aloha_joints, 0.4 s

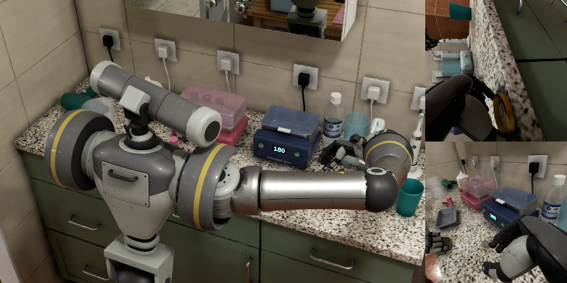R joints 118 75 -123 87 -28 62 150, 521 -331 151, -43 56 -70, 84 54 -8, 22, tips 13 22 104, 17 56 105, 3 57 105, -10 57 102, -23 58 92. L joints 61 13 -97 120 -8 -92 26, 440 -90 10, 60 33 -73, -49 87 -1, 38, tips 12 -5 104, 12 -73 105, 5 -37 61, -8 -34 54, -18 -33 49. Torso joints 230. Camera -728 -602 1229, 70 35 -62, 41 -91 -4
[1.066, 0.232, -1.687, 2.092, -0.145, -1.606, 0.462, 0.47, 0.012, -0.005, 0.104, 0.012, -0.073, 0.105, 0.005, -0.037, 0.061, -0.008, -0.034, 0.054, -0.018, -0.033, 0.049, 2.062, 1.317, -2.148, 1.520, -0.496, 1.088, 2.624, 0.28, 0.013, 0.022, 0.104, 0.017, 0.056, 0.105, 0.003, 0.057, 0.105, -0.010, 0.057, 0.102, -0.023, 0.058, 0.092, 0.230]

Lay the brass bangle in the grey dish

[1.086, 0.225, -1.652, 2.135, -0.109, -1.651, 0.433, 0.27, 0.013, -0.020, 0.103, 0.013, -0.059, 0.104, 0.005, -0.037, 0.057, -0.008, -0.034, 0.051, -0.018, -0.033, 0.046, 2.063, 1.317, -2.148, 1.520, -0.497, 1.088, 2.624, 0.27, 0.013, 0.022, 0.104, 0.017, 0.056, 0.105, 0.003, 0.057, 0.105, -0.010, 0.057, 0.102, -0.023, 0.058, 0.092, 0.230]
